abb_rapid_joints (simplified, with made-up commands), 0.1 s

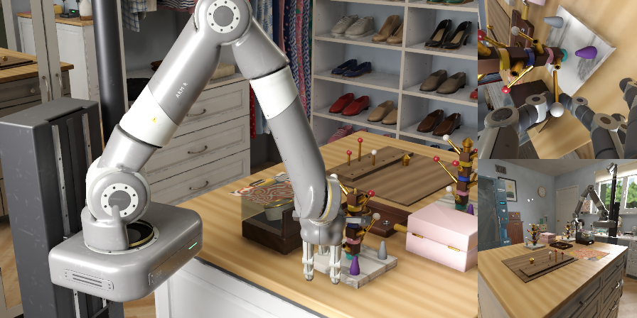R joints -40 28 -13 132 72 60 13, 357 384 122, -17 72 -67, 13 -66 -74, 2, tips 0 -16 176, 30 98 175, 0 10 178, -30 98 175. Torso joints 850. Base. Camera 816 -946 823, -43 83 -34, 89 45 -2
MoveAbsJ [-39.9,28.0,-12.8,131.9,72.3,60.2,12.8], v10, fine, tool0;
g_MoveTo 2.2;
Set_thumb [0.0,-15.6,175.9];
Set_index [30.3,97.8,175.0];
Set_middle [0.0,9.8,178.4];
Set_ring [-30.3,98.0,174.8];
Set_torso [850.0];
Set_base [0.0,0.0,0.0];

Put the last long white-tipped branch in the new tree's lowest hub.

MoveAbsJ [-39.9,28.1,-12.8,131.8,72.1,60.2,12.9], v10, fine, tool0;
g_MoveTo 0.0;
Set_thumb [0.0,-12.5,174.8];
Set_index [30.3,103.7,172.0];
Set_middle [0.0,3.7,176.2];
Set_ring [-30.3,104.0,171.8];
